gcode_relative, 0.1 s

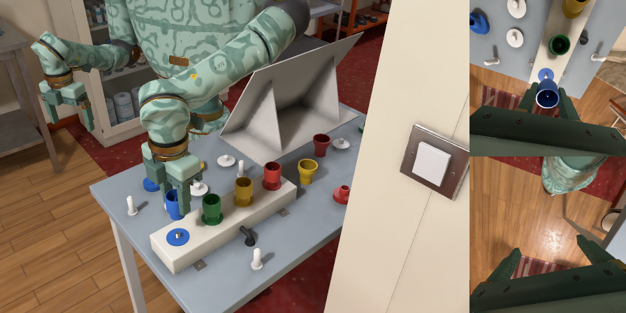R 332 -250 83, 0 0 -100, 0 100 0, 110. L 578 204 144, -1 0 -100, 39 92 0, 38. Base. Camera 1072 511 675, -75 -28 -60, -35 94 -1

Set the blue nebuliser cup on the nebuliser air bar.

T2 G91 G1 X0.3 Y-1.2 Z-5.7 A-0.2 B-0.2 C0.1 S28.2
